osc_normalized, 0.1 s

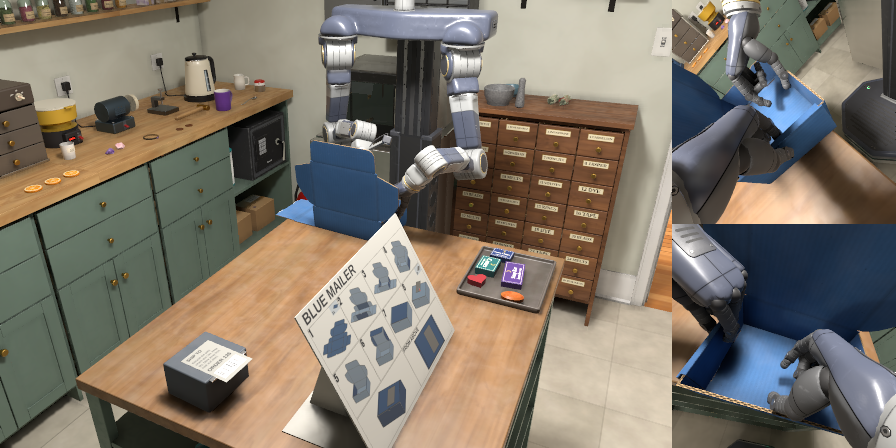R 346 32 934, 2 38 -93, 99 -14 -4, 23, tips 16 21 124, 15 73 125, 7 44 74, -10 41 66, -21 40 60. L 394 150 936, -1 0 -100, 22 97 0, 0, tips 18 -50 123, 15 -67 124, 7 -45 63, -10 -43 56, -22 -42 51. Base. Camera 1812 741 1685, -78 -44 -45, -48 88 -2

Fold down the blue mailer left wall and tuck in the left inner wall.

[0.000, 0.000, 0.000, 0.000, 0.000, 0.000, 0.51, 0.000, 0.000, 0.000, 0.000, 0.000, 0.000, 0.000, 0.000, 0.000, 0.000, 0.000, 0.000, 0.000, 0.000, 0.000, 0.000, 0.000, 0.000, 0.000, 0.000, 0.000, 1.00, -0.008, 0.000, 0.000, 0.000, 0.000, 0.000, 0.000, 0.000, 0.000, 0.000, 0.000, 0.000, 0.000, 0.000, 0.000, 0.000, 0.000, 0.000]
